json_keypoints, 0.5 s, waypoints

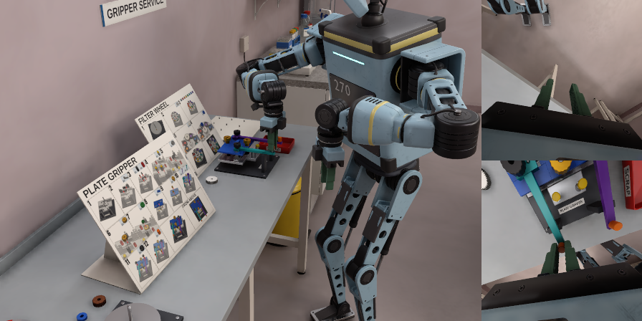R 323 -127 114, 0 1 -100, -80 -60 -1, 13. L 352 272 173, 0 0 -100, 25 97 0, 33. Base. Camera 1038 1265 828, -35 -83 -44, -92 40 -1
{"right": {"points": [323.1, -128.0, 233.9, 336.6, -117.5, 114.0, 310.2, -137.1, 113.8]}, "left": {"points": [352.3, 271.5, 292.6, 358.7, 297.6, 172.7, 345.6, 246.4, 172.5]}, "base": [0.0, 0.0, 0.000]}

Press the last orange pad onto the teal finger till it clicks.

{"right": {"points": [323.2, -128.0, 227.4, 331.4, -121.4, 107.5, 315.4, -133.3, 107.4]}, "left": {"points": [352.3, 271.5, 292.6, 358.7, 297.6, 172.7, 345.6, 246.3, 172.5]}}
